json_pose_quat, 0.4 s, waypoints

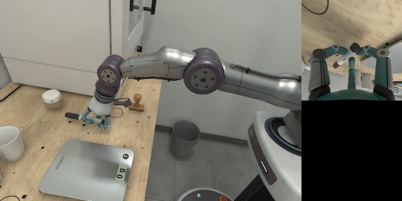R 641 -27 36, 27 -1 -96, -2 100 -2, 20, tips 0 -18 110, 14 8 110, -14 8 109. Camera 454 388 509, 3 -78 -63, -99 -13 12
{"arm": {"position": [0.641, -0.027, 0.036], "rotation": [0.137, -0.010, 0.991, -0.008], "gripper": 0.020, "thumb": [0.000, -0.018, 0.110], "index": [0.014, 0.008, 0.110], "middle": [-0.014, 0.008, 0.109]}}

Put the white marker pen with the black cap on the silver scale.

{"arm": {"position": [0.600, 0.074, 0.047], "rotation": [0.138, -0.100, 0.985, 0.003], "gripper": 0.005, "thumb": [0.000, -0.014, 0.108], "index": [0.013, 0.006, 0.109], "middle": [-0.012, 0.005, 0.108]}}
